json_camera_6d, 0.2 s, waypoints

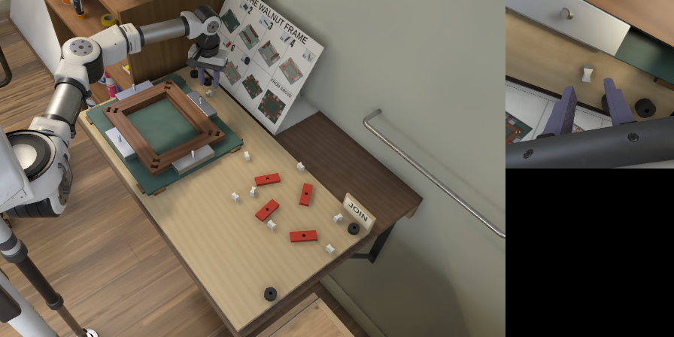R -138 -273 1440, -5 62 78, -96 -23 13, 36. Base. Camera 1028, 5 -62 -78
{"arm": {"position": [-0.138, -0.273, 1.440], "rotation": [-0.260, 0.749, -0.609, -0.964, -0.232, 0.127], "gripper": 0.036}, "base": [0.000, 0.000, 0.000]}

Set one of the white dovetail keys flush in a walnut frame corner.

{"arm": {"position": [-0.139, -0.272, 1.434], "rotation": [-0.412, 0.698, -0.586, -0.910, -0.347, 0.228], "gripper": 0.030}, "base": [0.000, 0.000, 0.000]}
